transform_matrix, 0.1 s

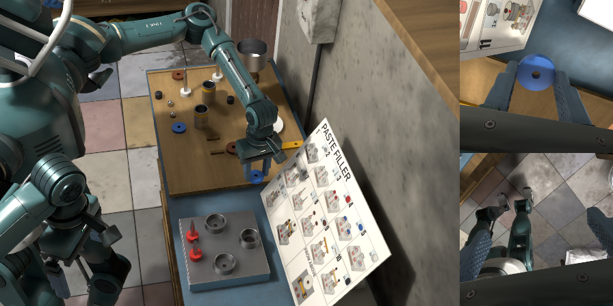R 310 -280 389, 0 0 -100, 0 -100 0, 110. L 483 282 100, 0 1 -100, -78 -62 0, 42. Base. Camera 695 -754 1227, -19 68 -71, 95 30 3
right matrix: 1.000 0.000 0.000 0.310 0.000 -1.000 0.000 -0.280 0.000 0.000 -1.000 0.389; gripper: 0.110
left matrix: 0.621 -0.784 -0.002 0.483 -0.784 -0.621 0.006 0.282 -0.006 -0.002 -1.000 0.100; gripper: 0.042
base: 0.000 0.000 0.000

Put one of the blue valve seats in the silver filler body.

right matrix: 1.000 0.000 0.000 0.310 0.000 -1.000 0.000 -0.279 0.000 0.000 -1.000 0.389
left matrix: 0.620 -0.784 -0.003 0.480 -0.784 -0.620 0.002 0.225 -0.003 0.001 -1.000 0.103; gripper: 0.032
